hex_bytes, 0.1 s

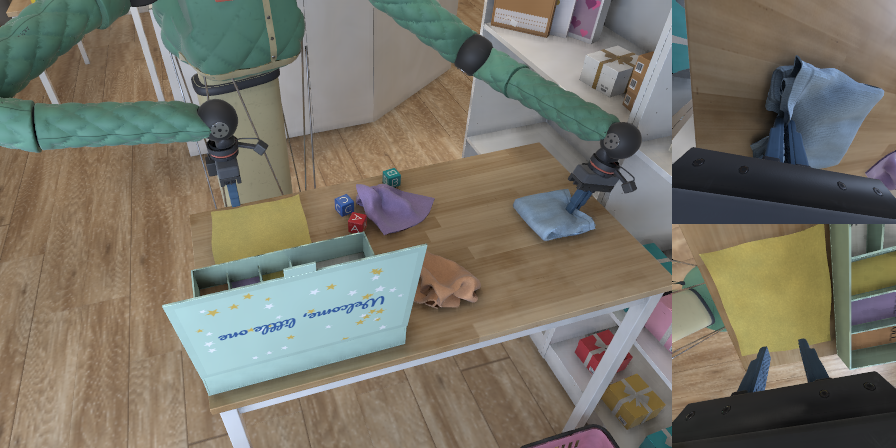R -279 804 968, 0 100 0, 27 0 -96, 40. L 582 943 1036, -32 94 -9, -91 -34 -25, 4. Base. Camera 962, -3 68 73, 100 4 0

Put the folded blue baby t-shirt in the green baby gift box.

800800800800800800A1D8088317B682D807801F89800800800
